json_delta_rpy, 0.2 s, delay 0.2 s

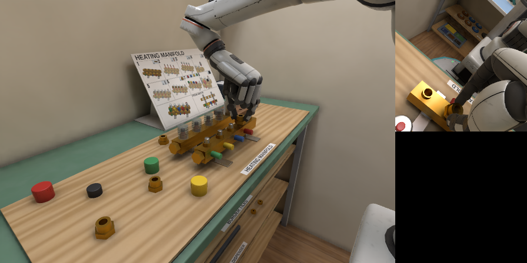R 543 -51 97, 0 -1 -100, -97 -23 0, 6, tips 23 47 177, 22 86 179, 9 64 89, -14 61 80, -31 60 72. Base. Camera 209 499 321, 63 -66 -41, -73 -68 -2

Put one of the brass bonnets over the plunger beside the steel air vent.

{"arm": {"position": {"x": 0.1, "y": -0.1, "z": 0.8}, "rotation": {"roll": 0.4, "pitch": 0.0, "yaw": -7.7}, "grip": 0.00, "thumb": {"thumb_x": -1.5, "thumb_y": 0.3, "thumb_z": 0.1}}}
